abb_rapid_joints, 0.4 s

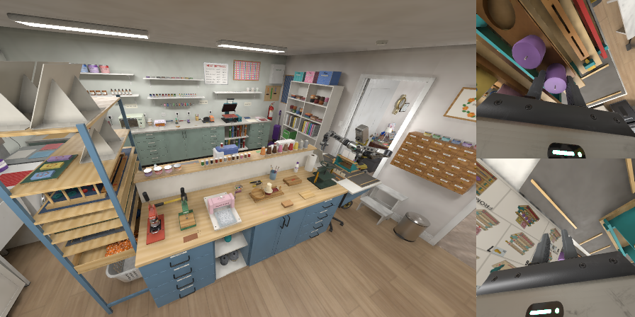R joints 117 27 -108 69 -60 80 -32, 557 -127 175, 13 23 -96, -94 34 -4, 24. L joints 145 52 -118 134 -62 86 120, 299 200 151, 10 10 -99, -74 67 -1, 38. Torso joints 356. Base. Camera 2382 1673 1199, -23 -84 -49, -97 24 5
T_ROB_R: MoveAbsJ [117.1,27.2,-108.4,69.3,-60.0,79.6,-32.0], vmax, fine, tool0;
T_ROB_R: g_MoveTo 23.5;
T_ROB_L: MoveAbsJ [144.8,52.1,-118.1,133.9,-62.0,85.8,119.6], vmax, fine, tool0;
T_ROB_L: g_MoveTo 38.5;
Set_torso [356.2];
Set_base [0.0,0.0,0.0];

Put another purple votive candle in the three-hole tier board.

T_ROB_L: MoveAbsJ [144.5,52.1,-118.3,134.2,-62.5,85.4,119.8], vmax, fine, tool0;
T_ROB_L: g_MoveTo 0.0;
